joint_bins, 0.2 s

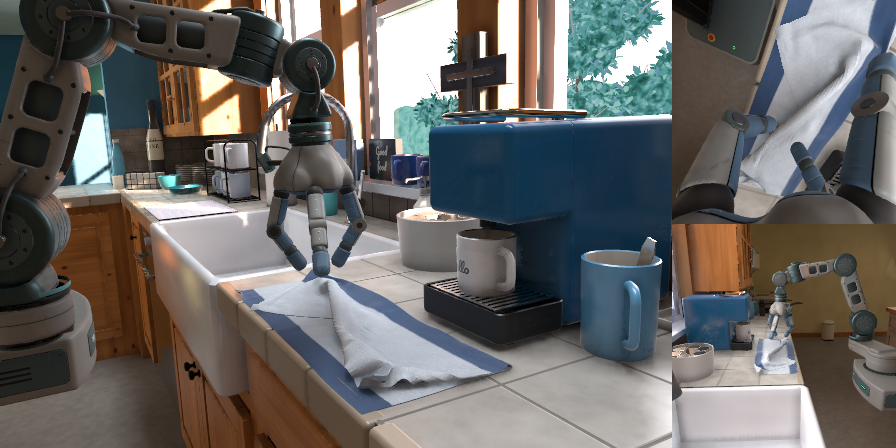R joints 75 -65 14 95 1 70 11, 478 -232 105, 1 -1 -100, 93 -37 1, 34, tips 0 -27 158, 124 0 138, 0 27 158, -124 0 138. Torso joints 587. Camera 174 -940 285, 42 89 -17, 90 -43 -5

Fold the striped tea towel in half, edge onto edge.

119 108 109 155 132 121 179 55 128 128 128 128 128 128 128 128 128 128 128 128 128
